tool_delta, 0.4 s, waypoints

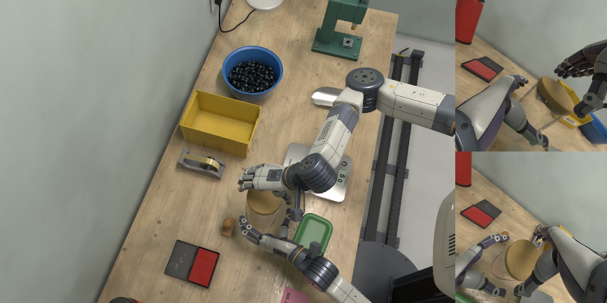R 80 985 351, 0 100 0, -95 0 31, 96, tips 15 -19 118, 21 114 119, 4 115 120, -12 116 117, -28 113 96. L 87 1066 320, -16 26 95, 99 0 16, 96, tips 15 22 117, 21 -117 117, 4 -118 119, -12 -118 115, -28 -115 95. Camera 1185, -2 90 44, 100 2 0

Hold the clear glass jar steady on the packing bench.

R501500522500500500500t500502501i500497502m500497501r500499501l500498501 L500500533500500500500t500498501i500502501m500503501r500502501l500502502
